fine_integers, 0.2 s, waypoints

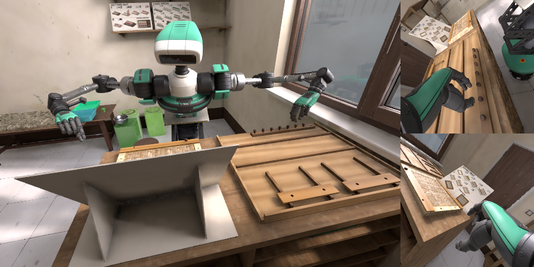R 418 -434 113, 36 32 -88, 66 58 48, 50, tips 15 2 124, 15 91 125, 6 44 74, -9 40 66, -21 40 59. L 333 553 82, 1 -1 -100, -40 91 -1, 24, tips 15 -27 124, 24 -67 126, 7 -67 125, -10 -40 66, -21 -39 60. Base. Camera 1102 19 476, -87 5 -49, 9 100 -4
41849,-43375,11318,11756,26056,6712,5042,1502,200,12430,1527,9126,12538,641,4358,7444,-948,4043,6629,-2149,3956,5941,33291,55283,8163,-6481,30695,-199,2441,1524,-2731,12424,2355,-6670,12572,671,-6673,12496,-971,-4049,6581,-2150,-3920,5996,0,0,0

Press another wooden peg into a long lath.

41850,-43382,11307,11759,26060,6704,5013,1486,181,12429,1529,9143,12536,642,4359,7454,-948,4045,6642,-2136,3956,5945,31992,59493,7831,-6885,30623,-6,2468,1448,-2719,12426,2352,-6747,12559,673,-6676,12498,-974,-4063,6583,-2131,-3919,6000,2,-17,-2
